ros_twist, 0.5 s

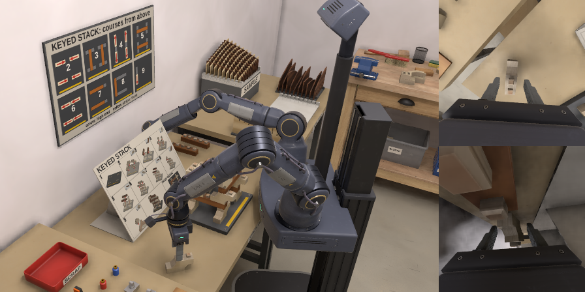R 726 -192 26, 40 67 -63, -86 51 0, 64. L 463 286 83, 0 0 -100, 31 -95 0, 52. Base. Camera 370 1317 1105, -2 -86 -52, -100 -2 6

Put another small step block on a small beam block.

right_twist: {linear: {x: 0.004, y: 0.008, z: -0.005}, angular: {x: 0.00, y: 0.00, z: 0.00}}
right_gripper: {position: 0.024}
left_twist: {linear: {x: 0.000, y: 0.000, z: 0.000}, angular: {x: 0.00, y: 0.00, z: 0.00}}
left_gripper: {position: 0.052}
cmd_vel: {linear: {x: 0.000, y: 0.000}, angular: {z: 0.000}}
